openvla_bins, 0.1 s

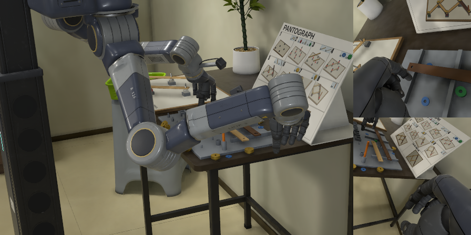R 228 58 1322, -2 80 60, 32 -56 76, 20, tips 15 30 124, 21 64 126, 4 64 125, -12 65 122, -28 67 109. L 96 -32 1854, 5 94 33, -43 32 -85, 52, tips 15 -1 124, 16 -93 126, 6 -44 74, -10 -40 67, -21 -39 60. Base. Camera 629, -6 -94 -33

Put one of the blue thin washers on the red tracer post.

128 128 128 128 128 128 52 128 128 128 128 128 128 128 128 128 128 128 128 128 128 128 128 129 128 128 127 126 100 129 123 121 128 132 122 128 128 128 128 128 128 128 128 128 128 128 128
